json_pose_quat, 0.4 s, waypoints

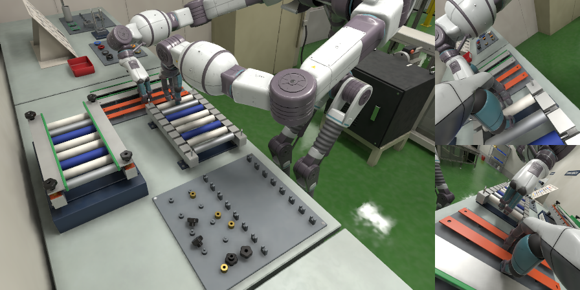R 706 -345 23, 0 3 -100, 0 100 3, 23, tips 22 35 154, 34 79 155, 9 79 155. L 629 -191 66, 0 18 -98, -1 98 18, 24, tips 21 -36 153, 34 -80 155, 8 -80 154. Base. Camera 1034 774 723, -40 -64 -66, -85 53 0
{"right": {"position": [0.706, -0.345, 0.023], "rotation": [0.002, 0.000, 1.000, 0.016], "gripper": 0.023, "thumb": [0.022, 0.035, 0.154], "index": [0.034, 0.079, 0.155], "middle": [0.009, 0.079, 0.155]}, "left": {"position": [0.629, -0.191, 0.066], "rotation": [0.001, 0.003, -0.996, -0.090], "gripper": 0.024, "thumb": [0.021, -0.036, 0.153], "index": [0.034, -0.080, 0.155], "middle": [0.008, -0.080, 0.154]}, "base": [0.000, 0.000, 0.000]}

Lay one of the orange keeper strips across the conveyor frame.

{"right": {"position": [0.706, -0.345, 0.022], "rotation": [0.002, 0.000, 1.000, 0.015], "gripper": 0.006, "thumb": [0.024, 0.065, 0.143], "index": [0.032, 0.066, 0.150], "middle": [0.008, 0.065, 0.149]}, "left": {"position": [0.630, -0.190, 0.065], "middle": [0.009, -0.079, 0.154]}}
